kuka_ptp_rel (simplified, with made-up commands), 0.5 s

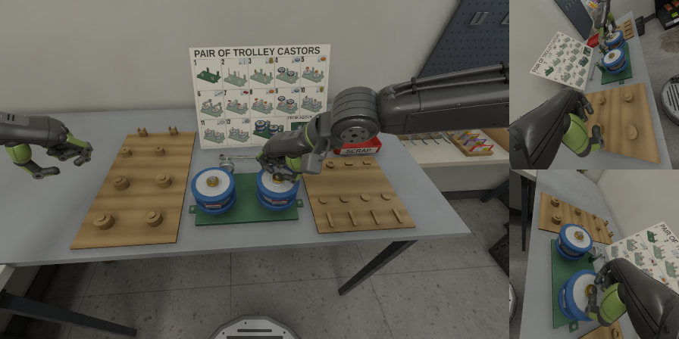R joints 121 38 -122 120 89 -34 27, 420 -53 108, 1 -1 -100, 56 83 0, 10, tips 17 29 106, 18 65 108, 7 44 74, -10 41 66, -21 40 59. L joints 71 89 -55 107 117 -74 -38, 388 370 167, 1 -1 -100, -56 83 -1, 13, tips 18 -27 106, 17 -67 107, 6 -44 75, -10 -40 66, -22 -39 59. Torso joints 380. Base. Head 0 48. Camera 100 2 489, 67 0 -74, 0 -100 0

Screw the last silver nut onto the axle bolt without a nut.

R: PTP_REL {A1 -22.30, A2 0.79, A3 25.26, A4 -16.48, A5 28.58, A6 -24.06, A7 -64.01}
R: GRIP(10.5)
L: PTP_REL {A1 -0.04, A2 0.05, A3 -0.04, A4 -0.03, A5 0.05, A6 0.06, A7 -0.11}
L: GRIP(13.2)
